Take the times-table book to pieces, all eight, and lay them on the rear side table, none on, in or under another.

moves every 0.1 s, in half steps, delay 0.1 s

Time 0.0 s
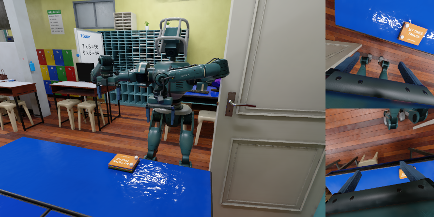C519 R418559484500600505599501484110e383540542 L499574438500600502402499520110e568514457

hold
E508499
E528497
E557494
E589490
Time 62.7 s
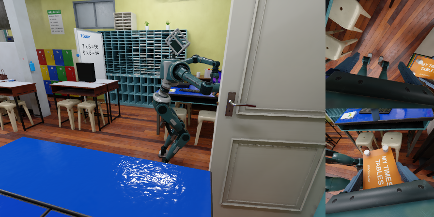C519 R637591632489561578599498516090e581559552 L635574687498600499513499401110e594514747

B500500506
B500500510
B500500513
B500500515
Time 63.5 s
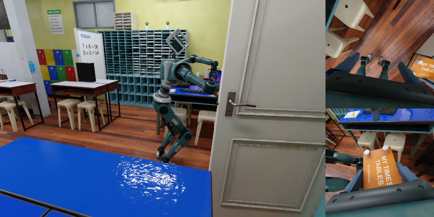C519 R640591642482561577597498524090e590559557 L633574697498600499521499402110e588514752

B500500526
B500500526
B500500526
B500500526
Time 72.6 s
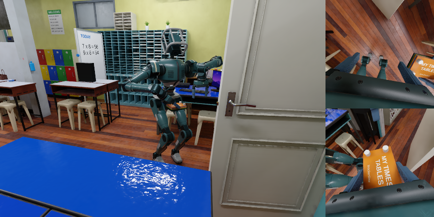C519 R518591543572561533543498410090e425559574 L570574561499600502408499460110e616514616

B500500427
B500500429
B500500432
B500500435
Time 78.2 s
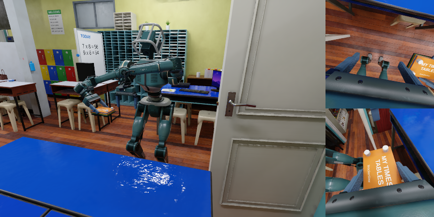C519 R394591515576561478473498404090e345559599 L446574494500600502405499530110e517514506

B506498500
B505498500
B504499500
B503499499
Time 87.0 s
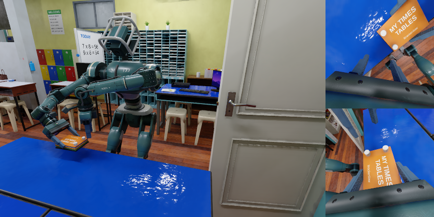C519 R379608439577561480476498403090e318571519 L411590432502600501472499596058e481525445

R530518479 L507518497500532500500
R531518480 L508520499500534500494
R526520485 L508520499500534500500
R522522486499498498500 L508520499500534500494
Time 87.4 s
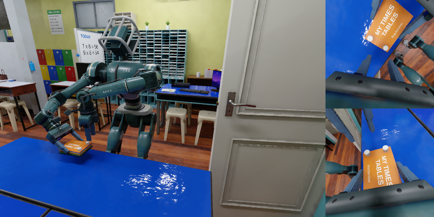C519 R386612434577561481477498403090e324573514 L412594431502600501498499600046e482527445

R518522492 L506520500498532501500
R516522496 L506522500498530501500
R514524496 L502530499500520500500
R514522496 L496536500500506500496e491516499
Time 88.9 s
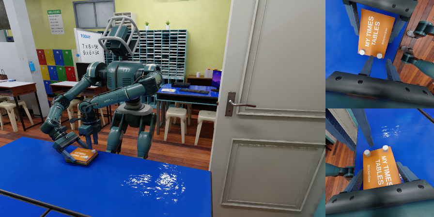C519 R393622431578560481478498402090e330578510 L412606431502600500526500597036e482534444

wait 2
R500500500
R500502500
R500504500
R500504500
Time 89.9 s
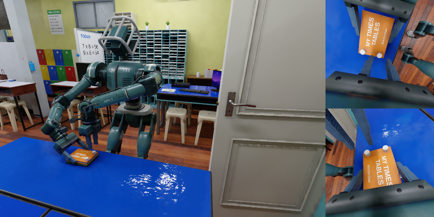C519 R393624431577561481477498403090e331578510 L412606430502600500526500597036e482534444

R498504501
R500504500
R500506500
R500506500
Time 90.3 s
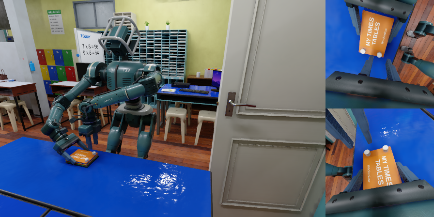C519 R393625431577561481478498403090e331579510 L412606430502600500526500597036e482534444

hold
R500500500
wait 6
L500504500
R501500502 L500510500
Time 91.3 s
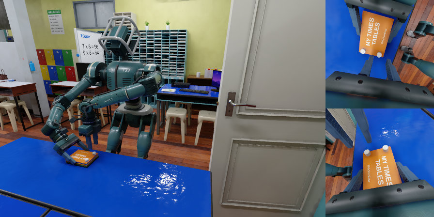C519 R393625431577561481477498403090e331579510 L412606431502600500526500597036e482534444

L499514498500500500497
L499512498
L499510498
L499510498
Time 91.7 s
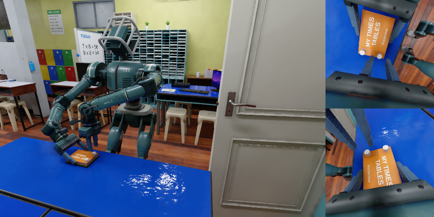C519 R393625431577561481477498403090e331579510 L412609430502600500526500597033e481535444

L502512499
L502512499
L500510500
L498510501
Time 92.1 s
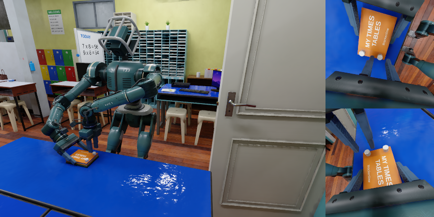C519 R393625431577561481477498403090e331579510 L412612430502600500526500597033e481537444

L500510500
L500510500
L500510500500500500497
L500512500500500500497
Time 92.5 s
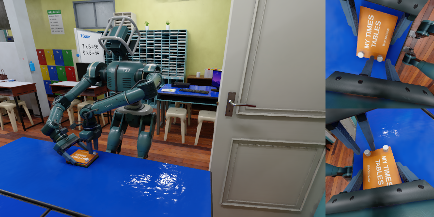C519 R393625431577561481477498403090e331579510 L412614430502600500526500597033e481538444

L500512500
L500510500
L500510500
L500512500
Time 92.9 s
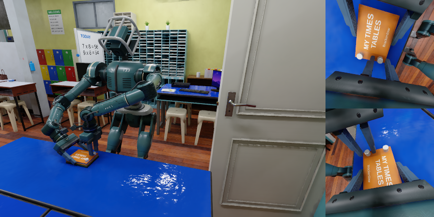C519 R393625431577561481477498403090e331579510 L412616430502600500526500597030e480540444

L500508500
hold
hold
L500500500500500500470
hold
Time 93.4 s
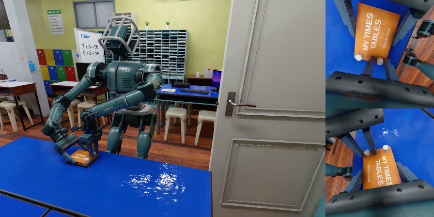C519 R393625431577561481477498403090e331579510 L412618430502600500526500597030e480541444

hold
hold
R500500500
hold
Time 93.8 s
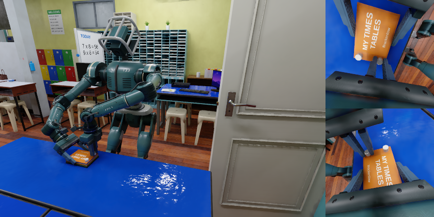C519 R393625431577561481477498403090e331579510 L412618430502600500526500597016e480541444

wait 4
L502498499
L502496499
L500494500
R498500501 L500494500
L500494500
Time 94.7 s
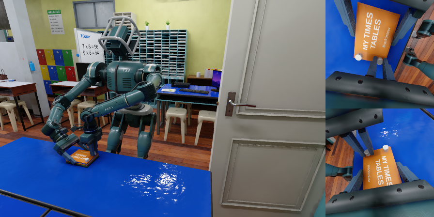C519 R393625431578560481477498403090e331579510 L412617430502600500526500597016e480540444

L500494500
L500492500
L500492500
L500492500
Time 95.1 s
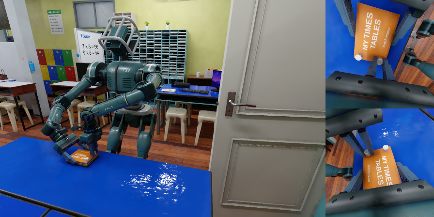C519 R393624431578559481477498403090e331579510 L412617430502600500526500597016e480540444

L500492500
L500492500
L500494500
L500498500
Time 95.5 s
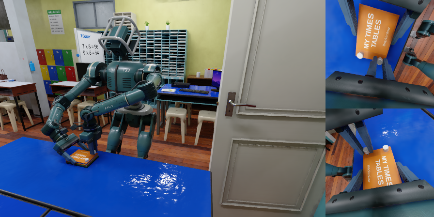C519 R393625431577561481477498403090e331579510 L412615430502600500526500597016e481539444

L500498500
L500498500
L500498500
L500498500
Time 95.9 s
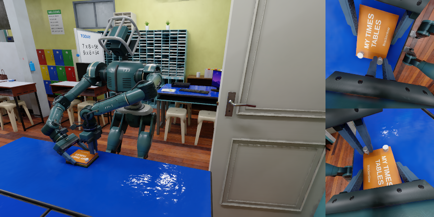C519 R393625431577561481477498403090e331579510 L412615430502600500526500597016e481539444

L499496503
hold
hold
hold
L499494498
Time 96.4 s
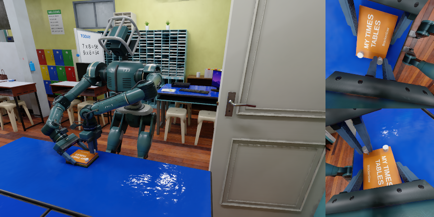C519 R393625431577561481477498403090e331579510 L412614430502600500526500597016e481539444

L499486498
L500484500
L500484500e497484499
L500484500
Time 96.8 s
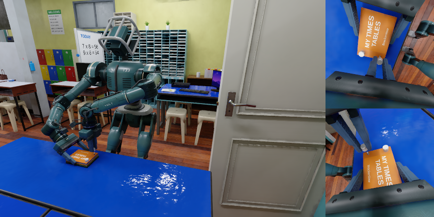C519 R393625431577561481477498403090e331579510 L412611430502600500526500597016e481538444

L500486500
L500492500
hold
hold
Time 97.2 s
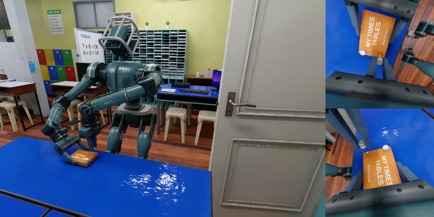C519 R393625431577561481477498403090e331579510 L412609430502600500526500597016e481535444

L509502485
L520504470
L531506454
L537508443
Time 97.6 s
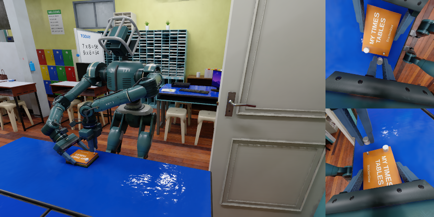C519 R393625431577561481477498403090e331579510 L415610425502600500526500597016e483536444

L541510437
L540512435
L540510435
L540508435e504504500
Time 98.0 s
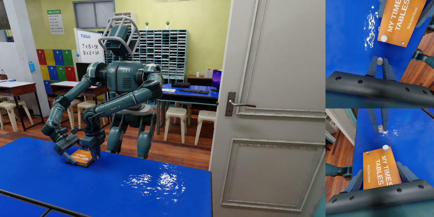C519 R393625431577561481477498403090e331579510 L424612411502600500526499597016e487538444

L539510438
L539510438
L536514446
L530518457
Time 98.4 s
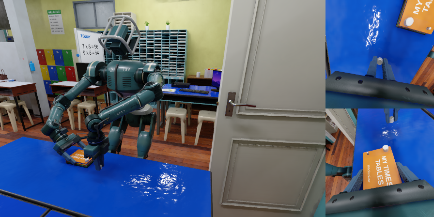C519 R393625431577561481477498403090e332578510 L432614398502600500526499597016e488541444

L523528471499500498500
L516534482
L512528488
L510518492
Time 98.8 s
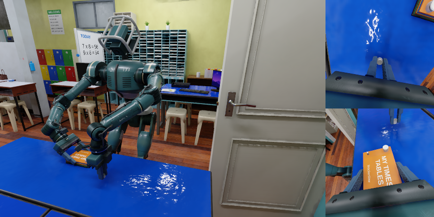C519 R393625431577561481477498403090e331578510 L437620392503600500526499597016e486545445

L505508496
L500504500
hold
hold
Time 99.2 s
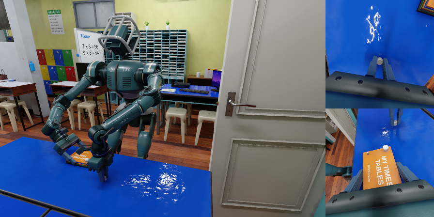C519 R393625431577561481477498403090e331578510 L438622391503600500526499597016e485547445

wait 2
L500502500
hold
L500504500
hold
L500504500
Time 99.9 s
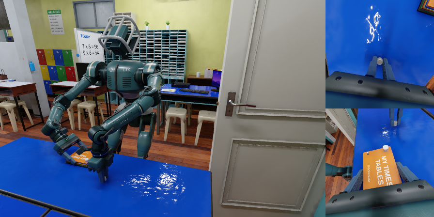C519 R393625431577561481477498403090e331578510 L438623391503600500526499597016e485547445

L498504501
L498504501
L500504500501498502500
L500504500
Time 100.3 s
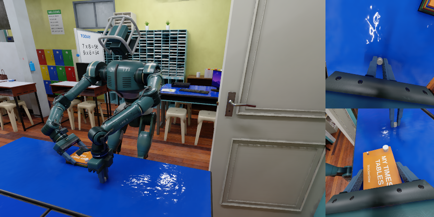C519 R393625431577561481477498403090e331578510 L438624391503600500526499597016e484548445

L502504499500500500500
hold
hold
L500504500500500500516
hold
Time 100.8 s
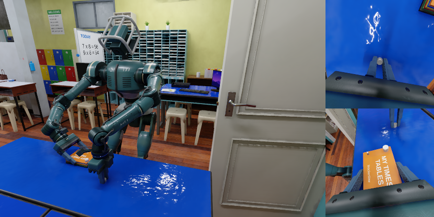C519 R393625431577561481477498403090e331578510 L438624391502600500525499597016e484548445

hold
hold
hold
hold
L502488499
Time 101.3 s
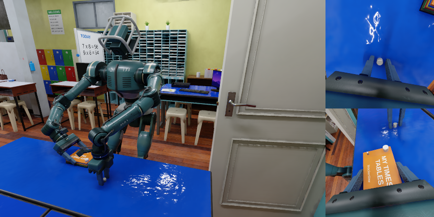C519 R393625431577561481477498403090e331578510 L438625391502600500525499597032e484549445

L500474500
L492458501
L483448507
L475444517
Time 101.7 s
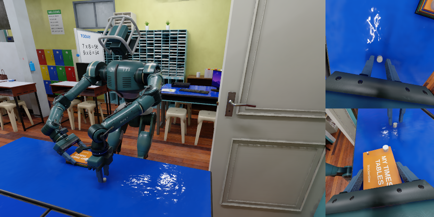C519 R393625431577561481477498403090e331578510 L437619391502600500525499597032e486546445

L464450528
L454466539e490472498
L448484548
L446494551
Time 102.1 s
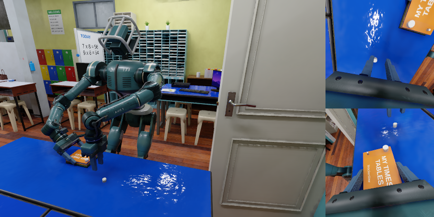C519 R393625431577561481477498403090e332578510 L429609397502600500525499597032e486540444

L444498552
L446498551
L447500549
L454510541
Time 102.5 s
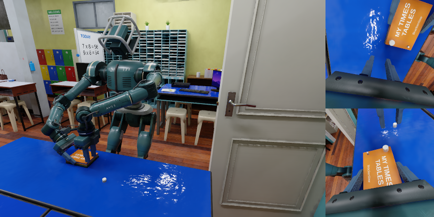C519 R393625431577561481477498403090e332578510 L417608409502600500525499597032e481539444

L464518533e468504502
L476520521
L487518510
L495512504
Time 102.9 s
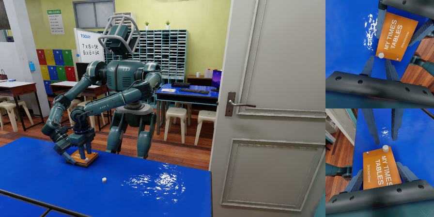C519 R393625431577561481477498403090e332578510 L409611416502600500525499597032e475540445

L500504500
hold
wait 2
L500502500
L500506500
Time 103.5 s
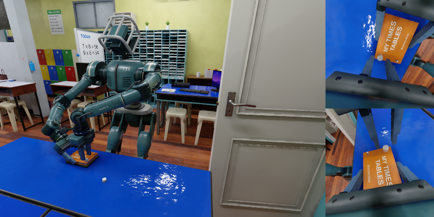C519 R393625431577561481477498403090e332578510 L408613416502600500525499597032e474541445

L498510501
L498510501
L500510500499502498500
L500510500
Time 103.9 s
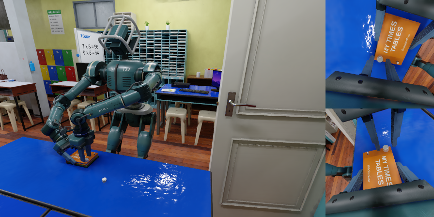C519 R393625431577561481477498403090e332578510 L408615416502600500525499597032e474542445

L501512502
L501512502
L501508502
L498504501
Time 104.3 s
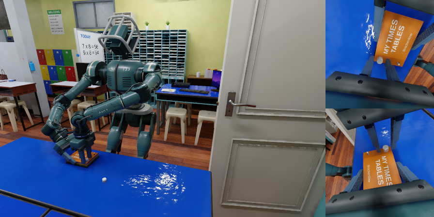C519 R393625431577561481477498403090e332578510 L408617416503600500526499597032e473543446

L500502500
hold
L500500500
L500500500500500500468
hold
